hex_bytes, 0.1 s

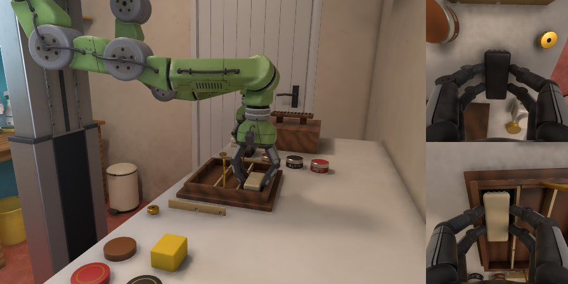R 107 283 703, 0 100 0, -95 0 32, 38, tips 19 -27 147, 18 27 147, -18 27 147, -18 -26 147. L 131 297 1058, 0 100 0, -95 0 32, 36, tips 18 26 146, 18 -26 146, -18 -26 146, -18 25 146. Base. Camera 333, 0 26 97, 100 0 0

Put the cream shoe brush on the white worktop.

7F67FB7FF800800800D61800800800800800800800800800800800800800800800800800800D5B800800800800800800800800800800800800800800800
